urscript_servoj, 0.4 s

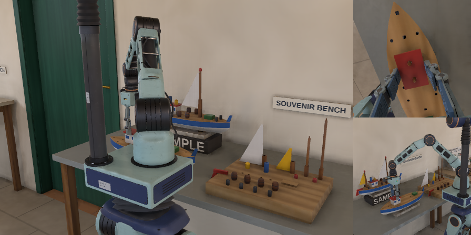R joints -41 41 11 87 -9 54 -35, 402 419 116, 0 0 -100, 100 0 0, 56. Torso joints 445. Base. Camera -812 -680 609, 79 55 -26, 57 -82 -1
servoj([-0.7127, 0.7077, 0.1924, 1.5111, -0.1532, 0.9345, -0.6154])
rq_move(151)
set_torso([0.445])
set_base([0.000, 0.000, 0.0000])

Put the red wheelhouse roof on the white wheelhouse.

servoj([-0.7137, 0.7187, 0.1910, 1.5116, -0.1554, 0.9239, -0.6137])
rq_move(168)
